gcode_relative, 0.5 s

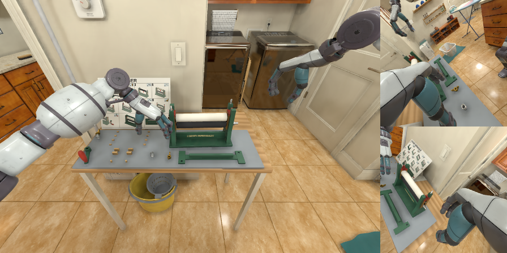R 724 -397 327, 0 0 -100, 92 38 0, 48, tips 21 24 153, 34 93 155, 10 92 155. L 753 117 147, 0 0 -100, 19 98 0, 110, tips 21 7 153, 34 -123 155, 9 -123 155. Base. Head -4 38. Camera 221 -7 590, 79 -6 -62, -8 -100 0

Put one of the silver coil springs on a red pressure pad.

T1 G91 G1 X0.0 Y0.0 Z0.0 A0.0 B0.0 C0.0 S48.2
T2 G91 G1 X-6.3 Y17.2 Z-74.0 A-0.3 B-0.1 C-2.5 S109.8
